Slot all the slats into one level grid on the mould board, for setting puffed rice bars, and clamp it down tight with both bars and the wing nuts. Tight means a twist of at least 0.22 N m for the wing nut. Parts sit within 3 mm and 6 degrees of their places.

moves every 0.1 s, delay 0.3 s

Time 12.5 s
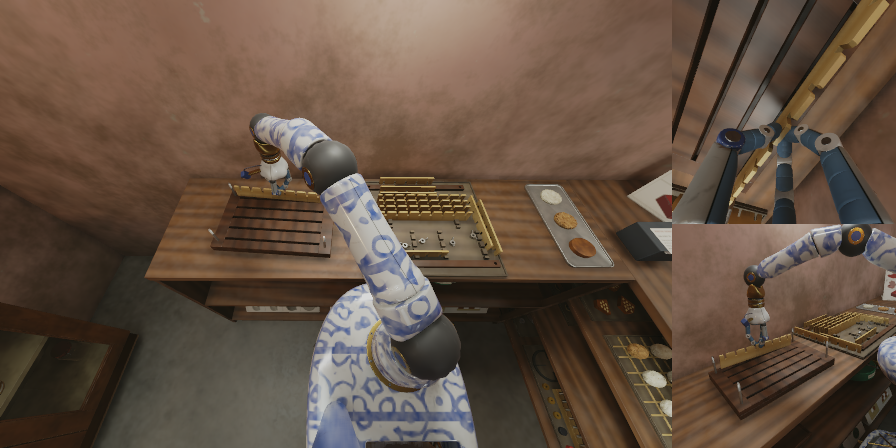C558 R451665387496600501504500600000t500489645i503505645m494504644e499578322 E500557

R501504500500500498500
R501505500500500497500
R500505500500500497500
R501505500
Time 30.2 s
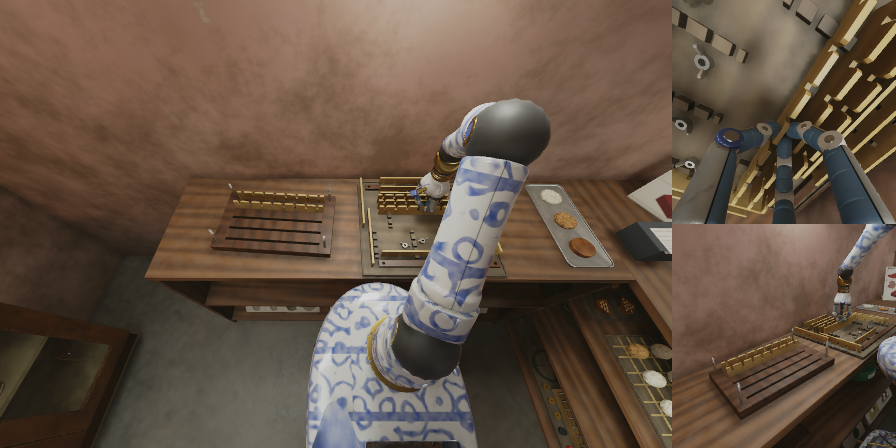C558 R580671373501600500502500600009t500486647i508505648m489507647e559556314 E500557

R501468499t500532476i465478460m535480464
R490463498m534480465
R471466498i466478462
R453477497499501500500
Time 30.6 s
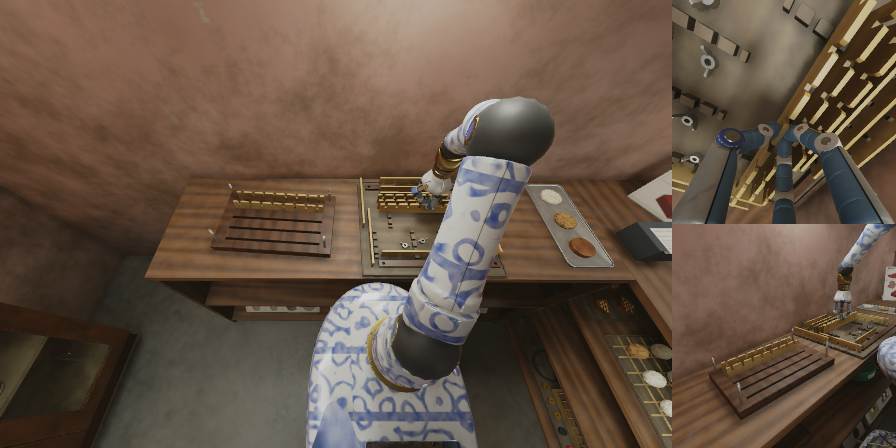C558 R580665373501600500502500600000t500488645i503504645m494504644e557552310 E500557

R440489496499501501500
R434498495500501501500
R431500496500501501500
R432499496
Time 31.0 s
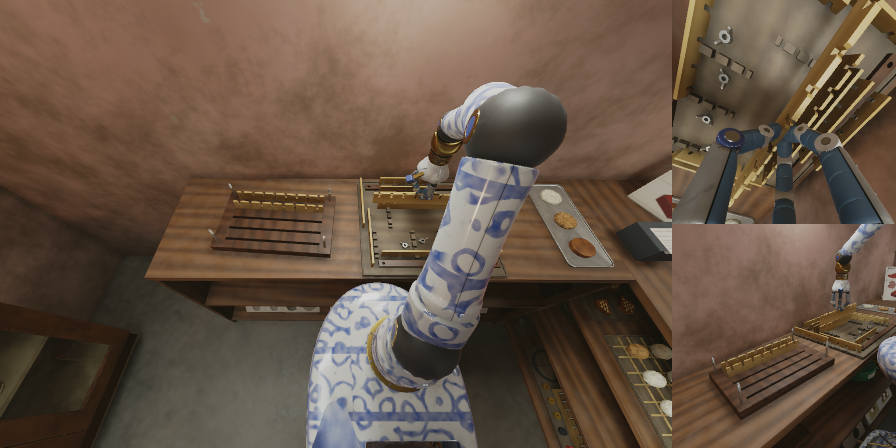C558 R567653372501600500503500600000t500489645i503504645m494504644e549546304 E500557

R431499495499501501500
R431500495500501502500
R432500495500501502500
R432500495
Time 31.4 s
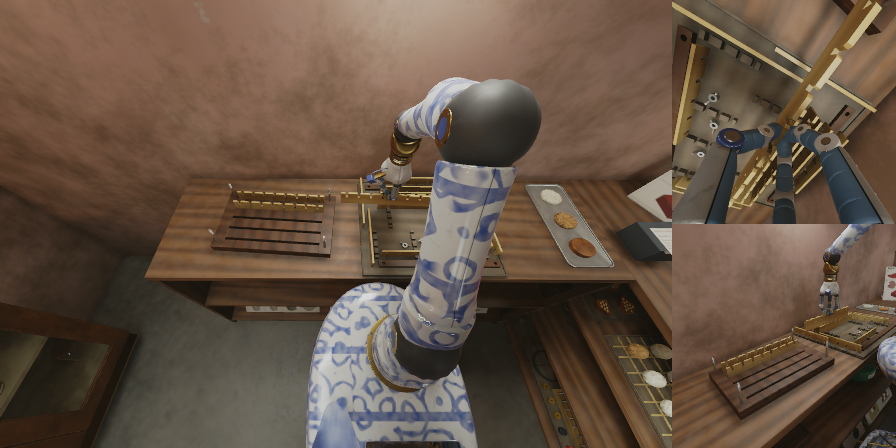C558 R538653370500600500504500600000t500489645i503504645m494504644e538544302 E500557

R431499495500501501500
R432499495
R433499496500501501500t500530478
R433500496
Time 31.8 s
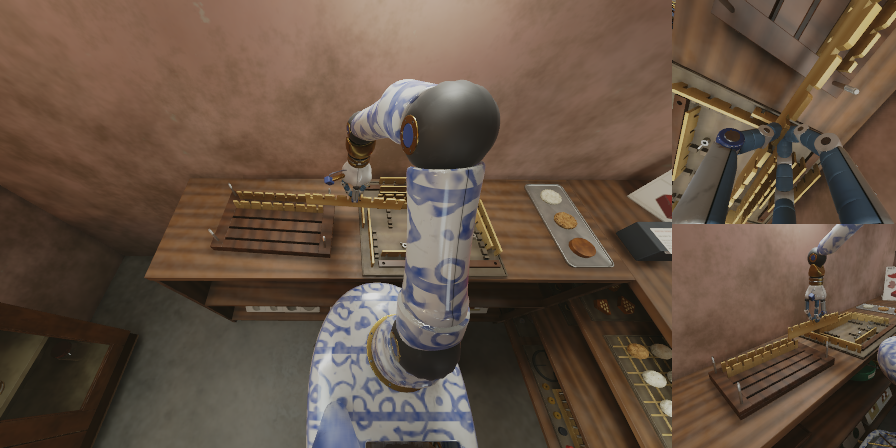C558 R509653368499600500505500600000t500489645i503504645m494504644e527545303 E500557

R433500495500501502500
R435501494
R436504494
R443511495501501501500
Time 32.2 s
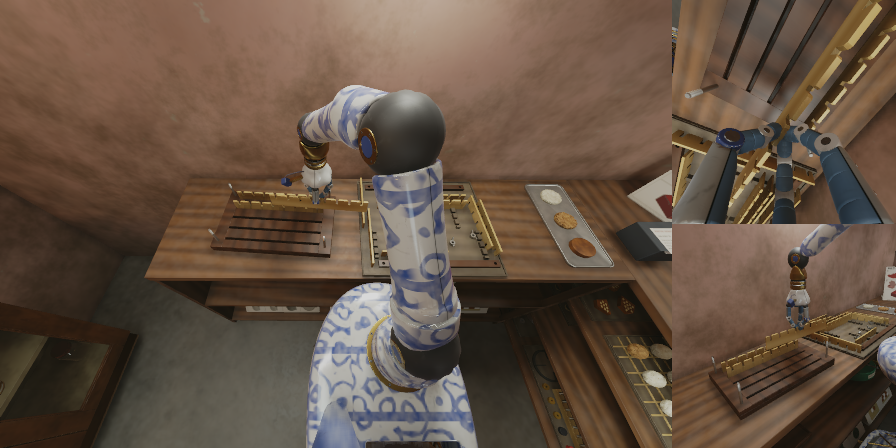C558 R480653367499600499507501600000t500489645i503504645m494504644e515550306 E500557

R456517497
R472519499
R485519500
R495514500
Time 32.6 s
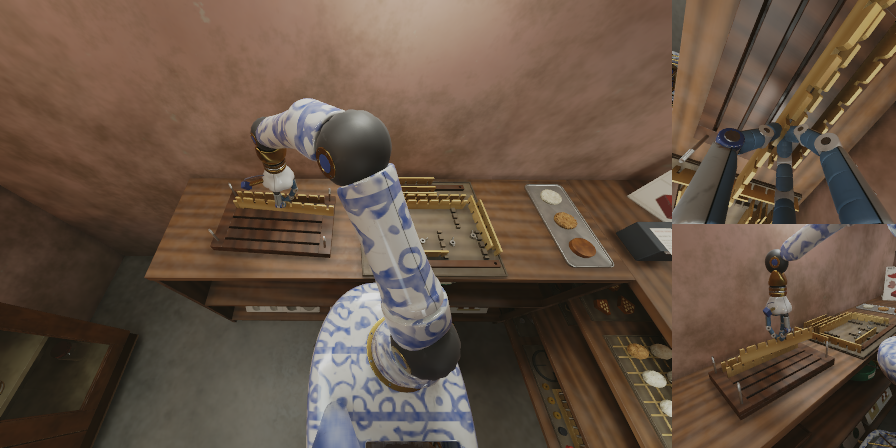C558 R455656365498600500508501600000t500489645i503504645m494504644e503558309 E500557

R500506500500500501500
R501501500
hold
hold
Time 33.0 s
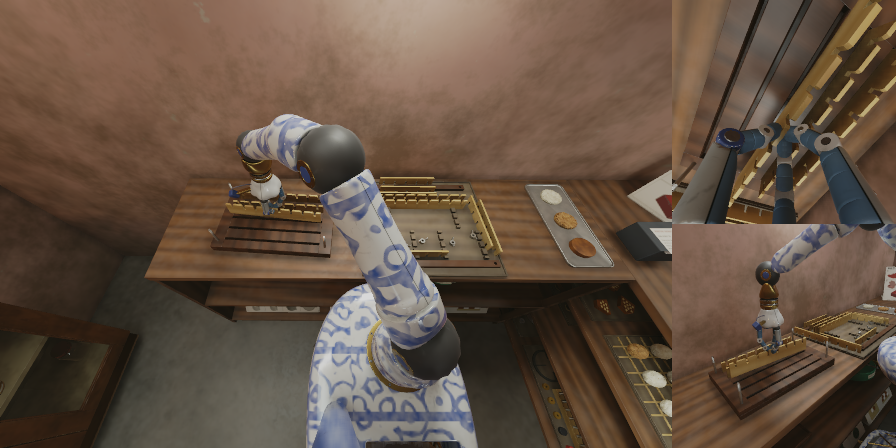C558 R449663365497600500508500600000t500489645i503504645m494504644e500562310 E500557

R500500501500498502500
R501500501500496502500
R501502501
R500505500
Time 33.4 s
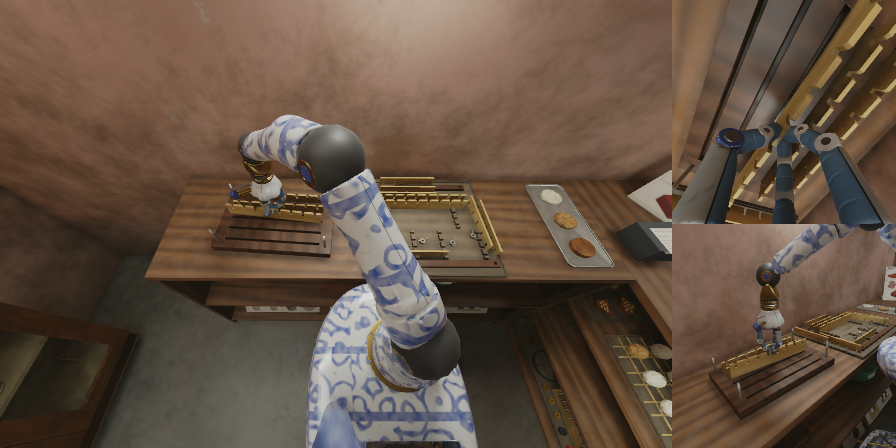C558 R449663365496600500507500600000t500489645i503504645m494504644e500562311 E500557

R501506500
R502505500
R503504500
R504503500
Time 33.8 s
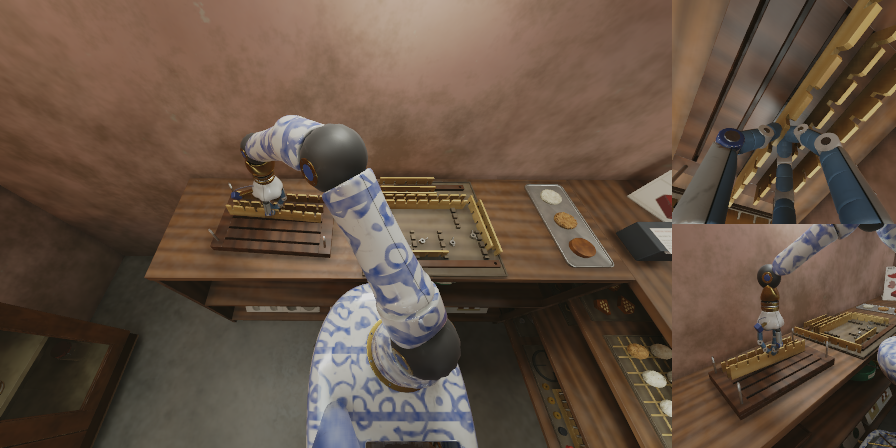C558 R449665365495600500505501600000t500489645i503504645m494504644e500563311 E500557

R503502500500500499500
R501503500500500498500m533480466
R501505500500500498500
R501505500500500498500
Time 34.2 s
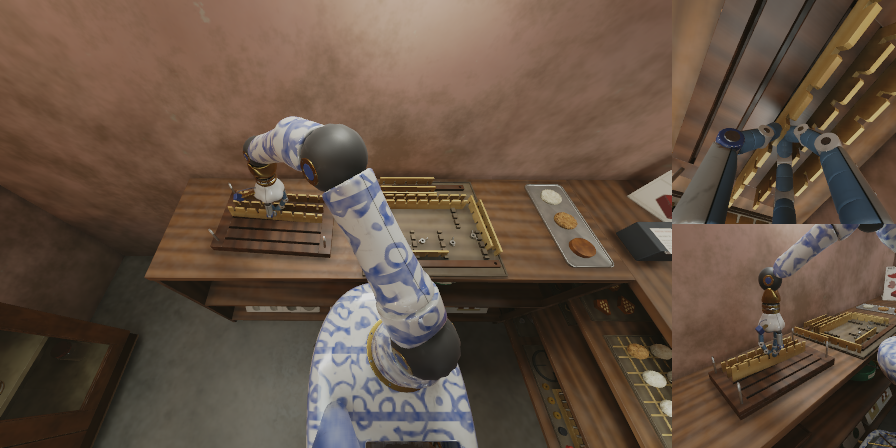C558 R450666365495600500505500600000t500489645i503504645m494504644e501563312 E500557

R501505500500500498500
R501505500500500498500
R501504500
R502504500
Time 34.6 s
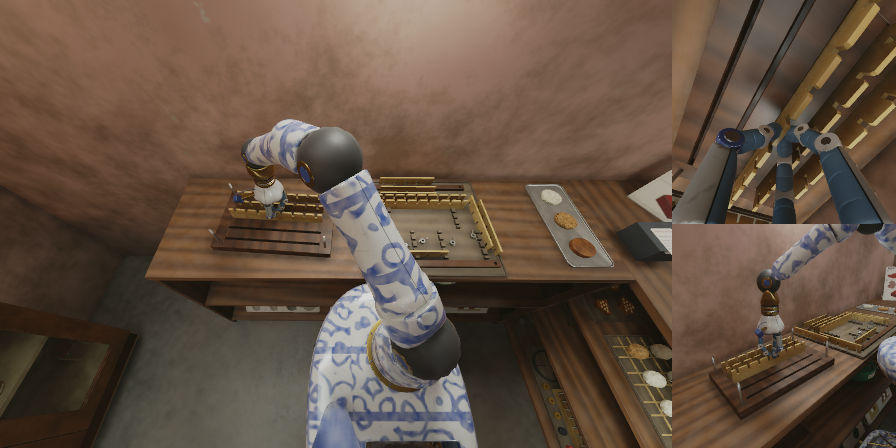C558 R449668365498600500505500600000t500489645i503504645m494504644e499564312 E500557

hold
hold
hold
Rt500524484i472482473m527484476
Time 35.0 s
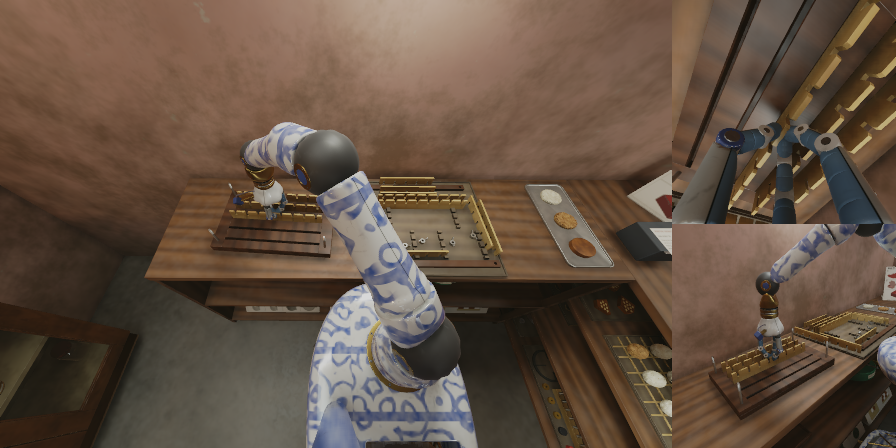C558 R449669365499600500505500600000t500489645i503504645m494504644e498565312 E500557

Rt500509496i489493493m510494494
R502499500t500499500i501500500m500500501
Rt500499500i501500500m499500500
Rt500499499i501500499m499500499
R500498501t500499499i501500499m499501499
R500491501t500496500i504502500m496502500
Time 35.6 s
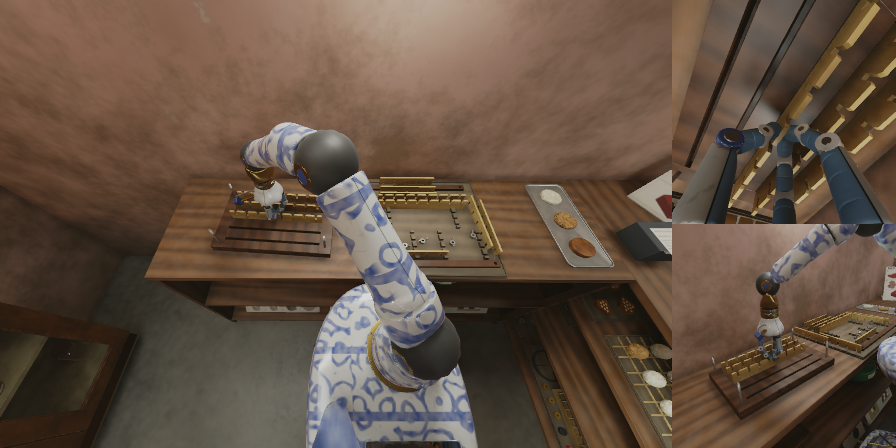C558 R449669365499600500505500600004t500487646i505505646m493505645e498565312 E500557

R501483500t500494500i509504500m495502501
R506474500t500495501i510504501m494502502
R514469502t500498501i507502501m495502502
R532475505t500502501
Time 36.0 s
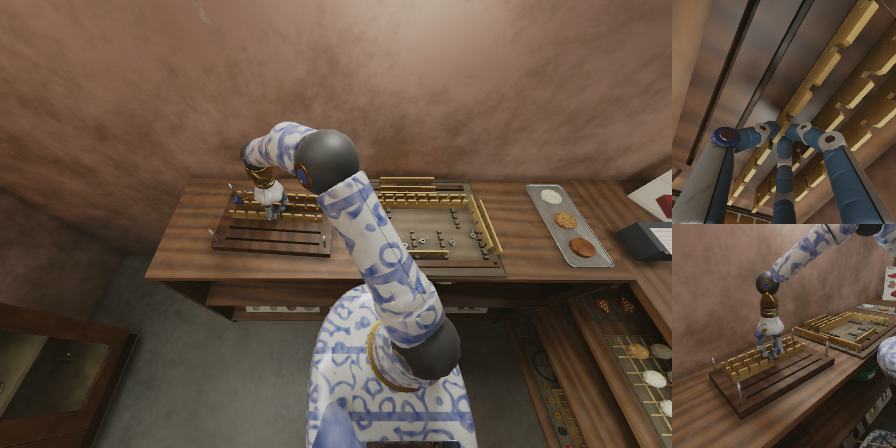C558 R450667365499600500505500600010t500483646i508507646m490507644e499564311 E500557

R549486507t500502500
R561494508
R564498507499499499500
R564500507
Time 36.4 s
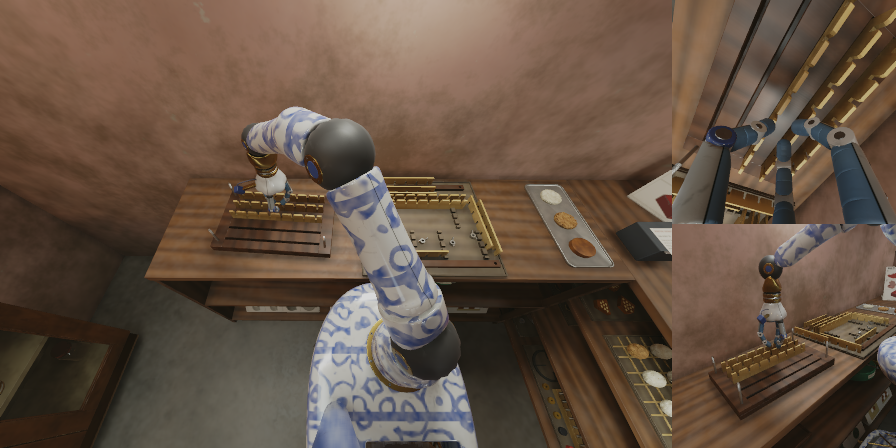C558 R459656366498600500505500600021t500481647i516509647m485509646e507556309 E500557

R565500508
R565500507500500499500
R564500507
R565500506
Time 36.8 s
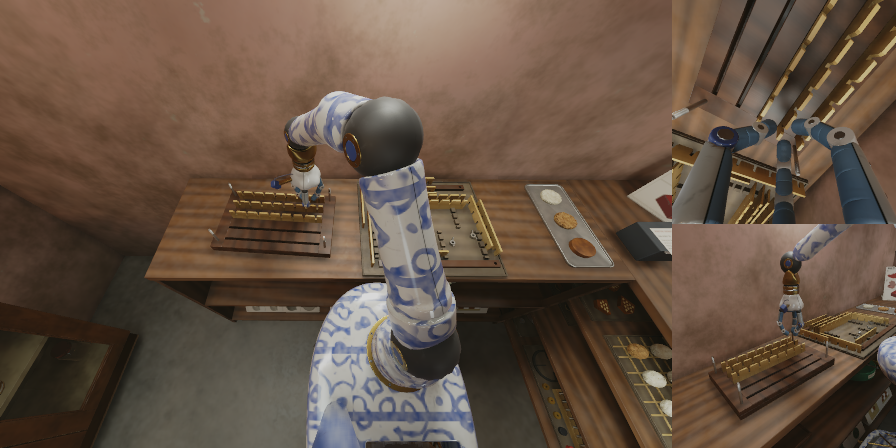C558 R486656369499600500504500600020t500482646i516509647m485509647e520550307 E500557

R564500507500499499500
R565499507
R566499508
R565499508499500499500
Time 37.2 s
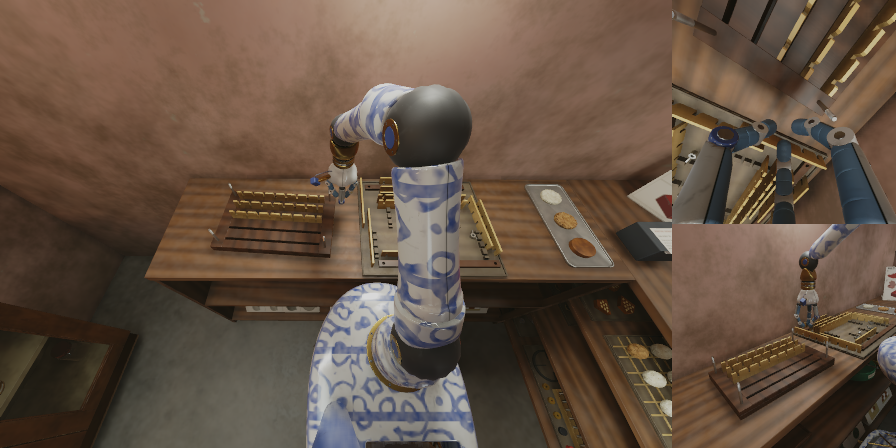C558 R513656372499600500504500600020t500482646i516509647m485509647e531547306 E500557

R564500508e528505506
R564500508
R566501508500500499500
R562503508
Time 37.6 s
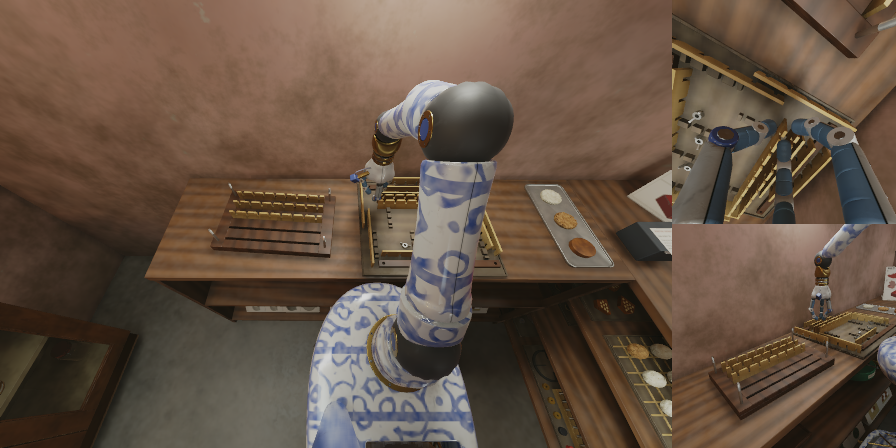C558 R540655375499600499503501600020t500482646i516509647m485509647e542547307 E500557

R559506508
R548511506
R535515505501499499500
R521516503
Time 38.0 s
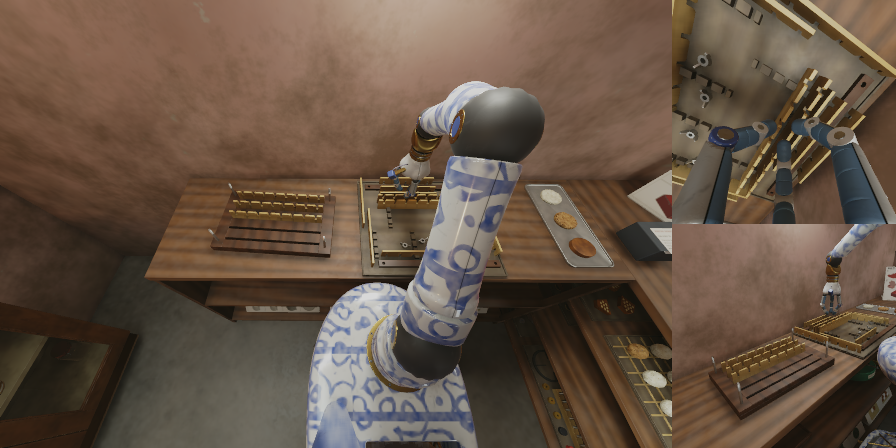C558 R567656378500600499503501600020t500482646i516509647m485509647e554552311 E500557

R510515501
R503509500
hold
hold
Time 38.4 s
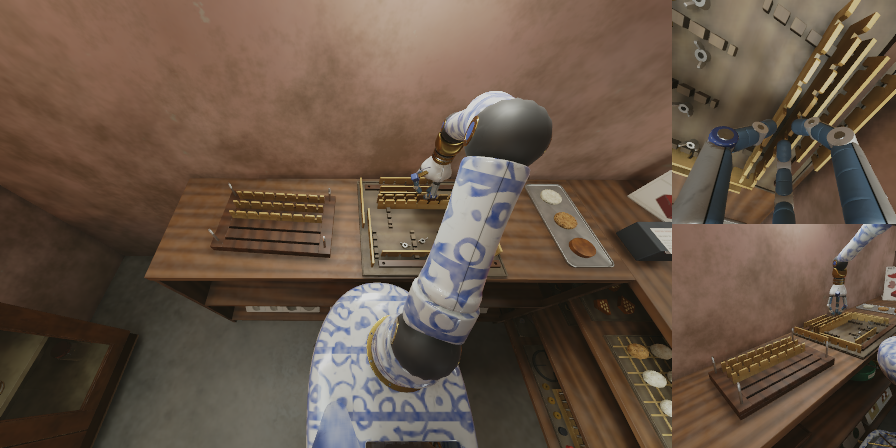C558 R580662380500600500502500600020t500482646i516509647m485509647e559556314 E500557

R500500499
hold
R500504499
R499511499
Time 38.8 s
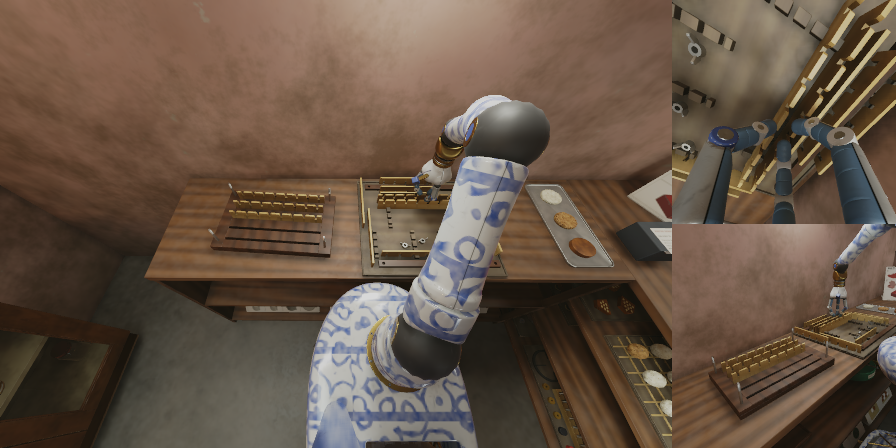C558 R581664380501600500502500600020t500482646i516509647m485509647e559557315 E500557

R498516499
R499516500
R500511500
R500505500
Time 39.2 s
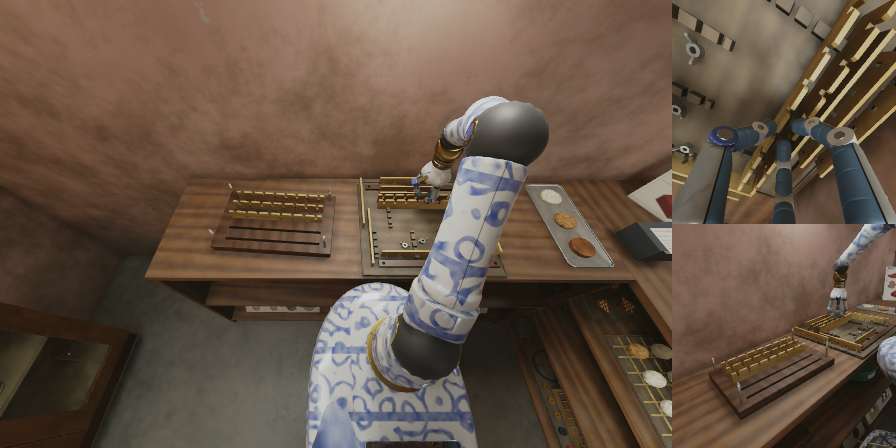C558 R580667379501600500502500600020t500482646i516509647m485509647e560558316 E500557

hold
hold
hold
Rt500504500i496498500m504498500
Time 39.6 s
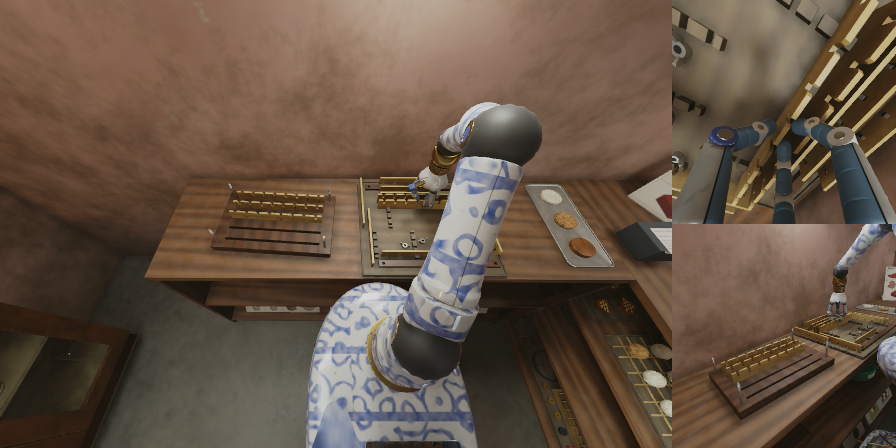C558 R580671379501600500502500600020t500482646i516509647m485509647e560559317 E500557

hold
Rt500504500i495497500m504497500
Rt500504501i495497500m505497500
Rt500504501i495497500m505497500
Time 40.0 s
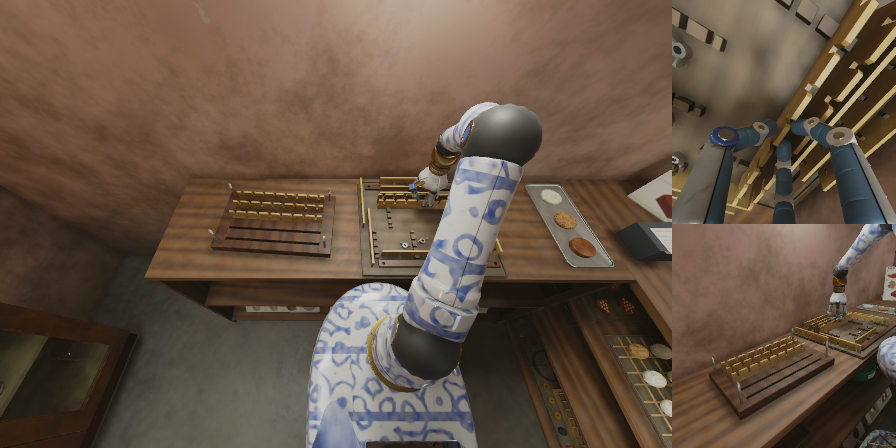C558 R580671379501600500502500600015t500485646i514508647m487508647e560559317 E500557

Rt500499500i495497500m503498500
Rt500499499i495496499m500500499
Ri494496499
Rt500516493i484490489m516490489
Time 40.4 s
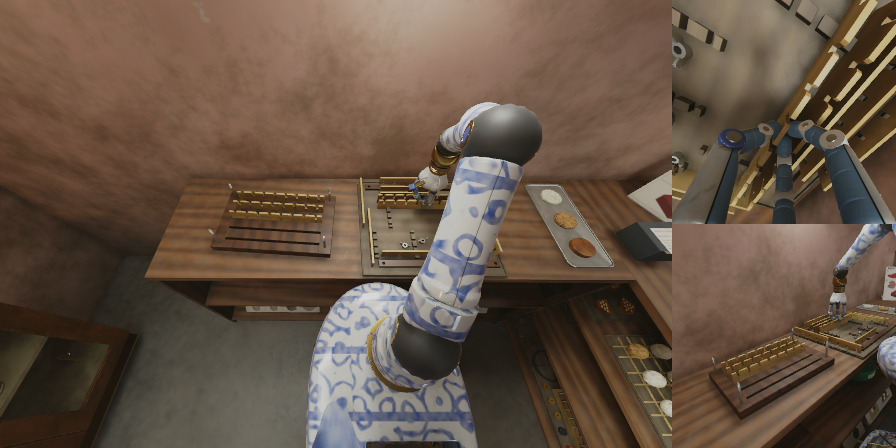C558 R580671379501600500502500600008t500486648i509506648m491506647e560559317 E500557

Rt500528484i472483474m530482475
R500496500t500536474i465478458m538478461
R500490500t500534475i465479460m536479462
R500481499m535479463
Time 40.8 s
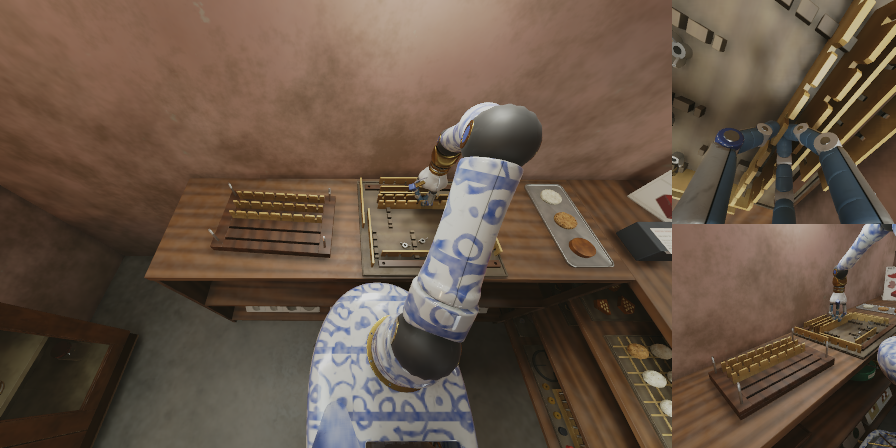C558 R580671379501600500502500600001t500488647i504504646m494504645e560559317 E500557

R500471500
R493465498
R479464496
R463472493499501500500
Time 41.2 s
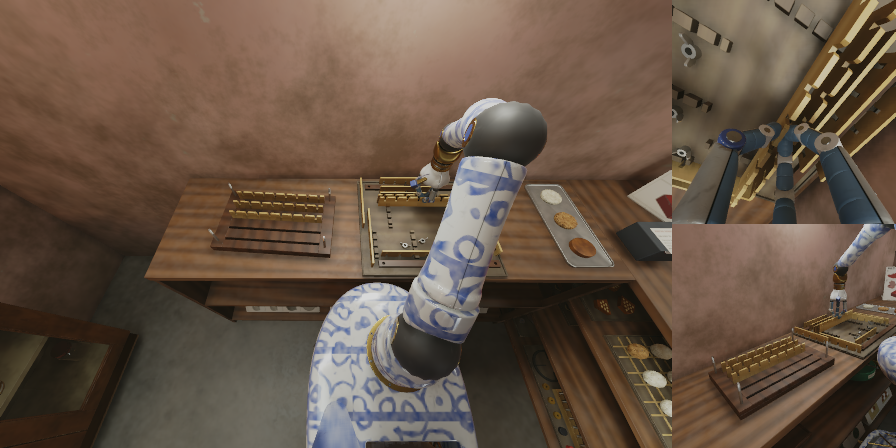C558 R580664379501600500502500600000t500489646i504504646m495505644e559556314 E500557

R449486490
R440497488500501501500
R436501487500501501500
R437500487499501501500
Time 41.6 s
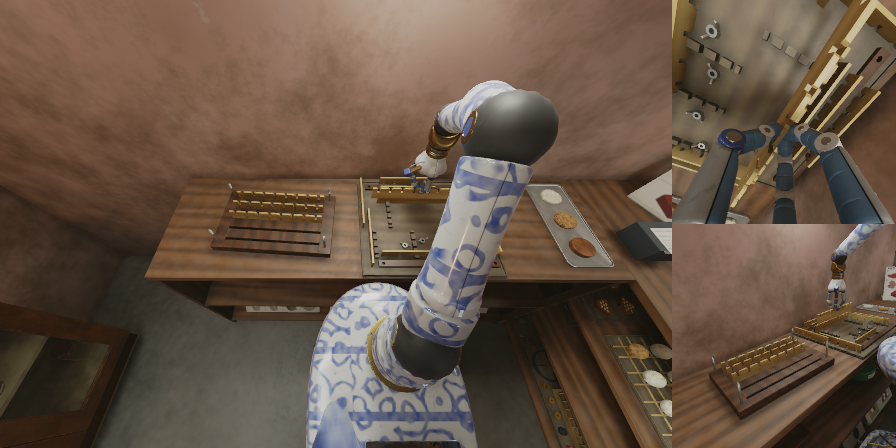C558 R566652377501600500503500600000t500489646i504504646m495505644e551549308 E500557

R438500488499501501500
R438500488
R437500487500501502500
R436499487
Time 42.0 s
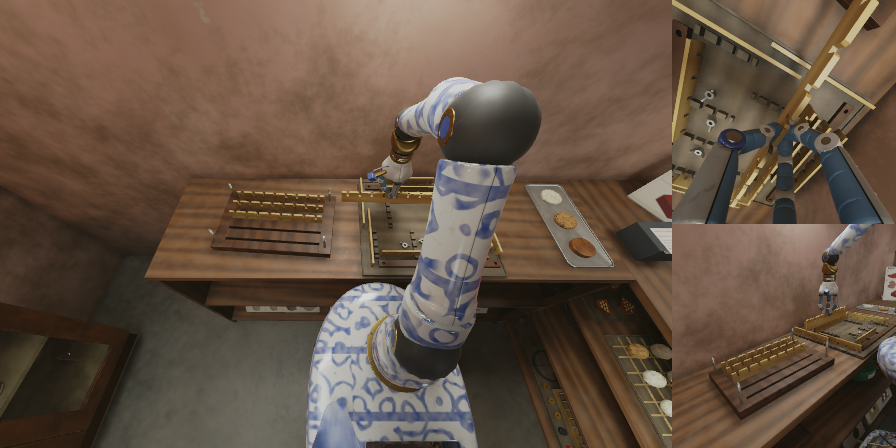C558 R540653372500600500504500600000t500489646i504504646m495505644e541545303 E500557

R437498487
R437499487500501501500
R437501487
R438501488500501501500
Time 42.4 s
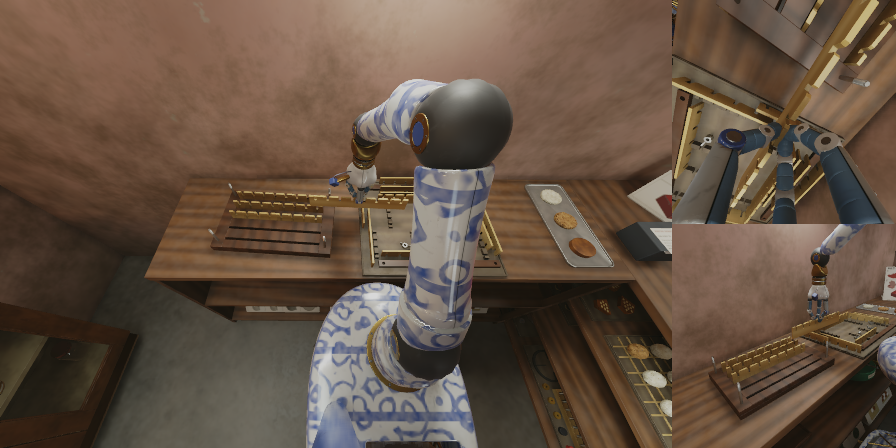C558 R513653366499600500505500600000t500489646i504504646m495505644e532544301 E500557

R438500488
R438500488500501501500
R437500487500501502500
R439502487
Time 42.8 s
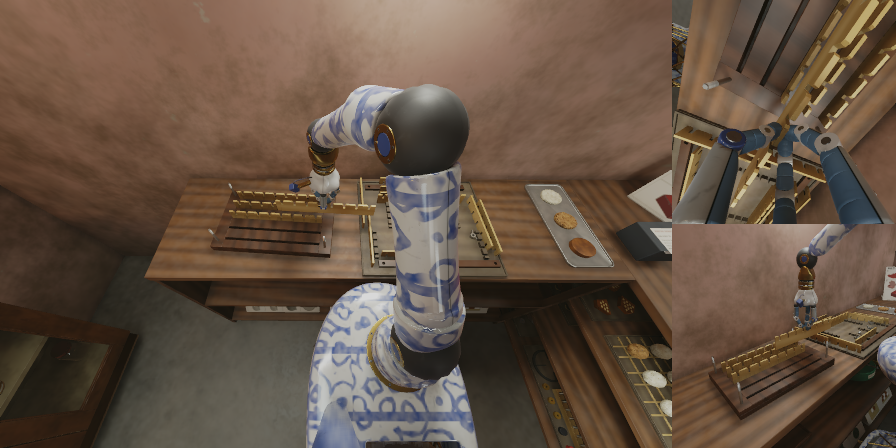C558 R486653361499600500507500600000t500489646i504504646m495505644e521545301 E500557

R442505488
R450510490
R461515492500501501500
R476518495
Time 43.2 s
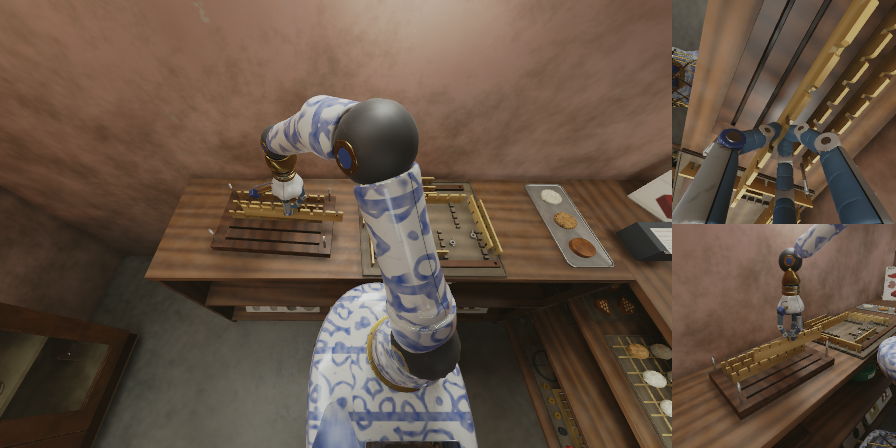C558 R461654357498600500508501600000t500489646i504504646m495505644e510551303 E500557

R488517497
R496512499
R499505500
R500501500
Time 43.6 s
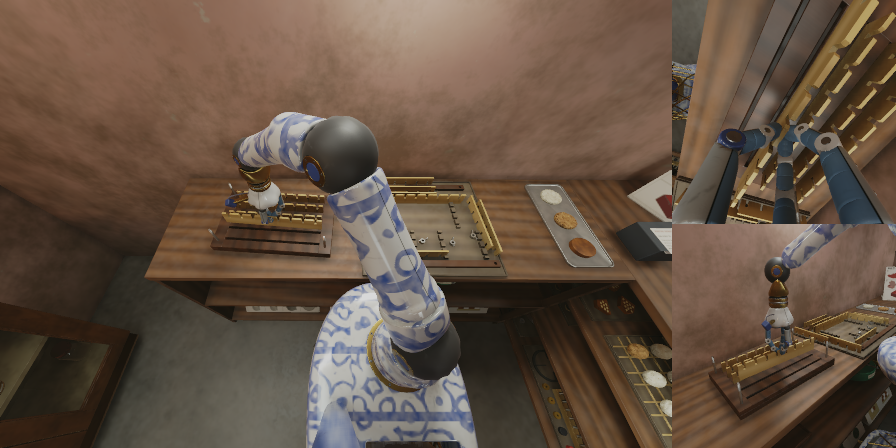C558 R449661354497600499509501600000t500489646i504504646m495505644e502556305 E500557

hold
hold
R498500500500499501500
R497501500499499501500
R498504500
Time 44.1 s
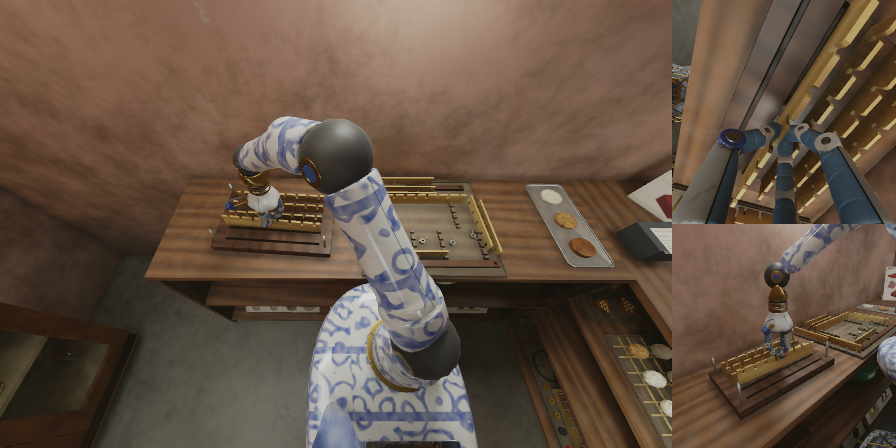C558 R449662354497600500509501600000t500489646i504504646m495505644e501557306 E500557

R500506500
R501506500
R502505500
R503504500
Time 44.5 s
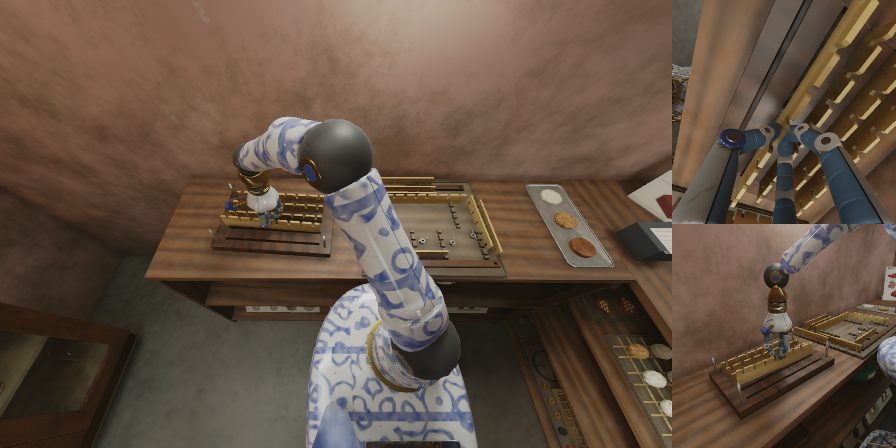C558 R448664354496600499508502600000t500489646i504504646m495505644e501558307 E500557

R504503500
R502502500500500499500
R500503500500500498500
R500505500500500497500
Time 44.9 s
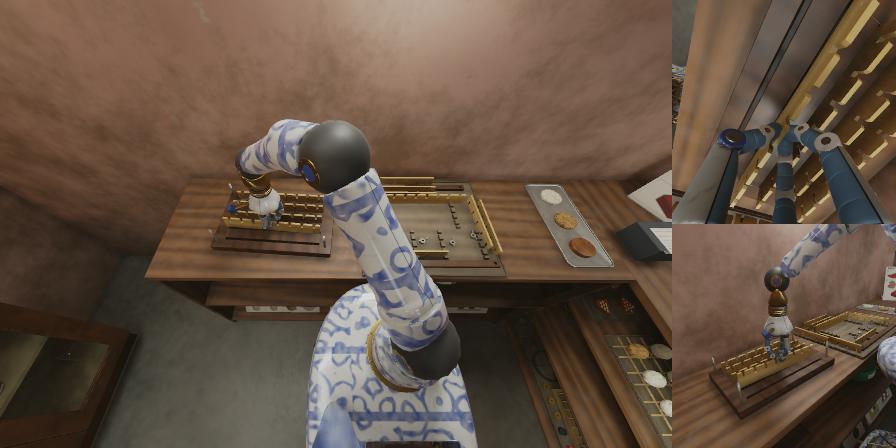C558 R448666354496600499508502600000t500489646i504504646m495505644e501558307 E500557

R500505500
R500504499500500499500
R500504499500500499500
R500504500
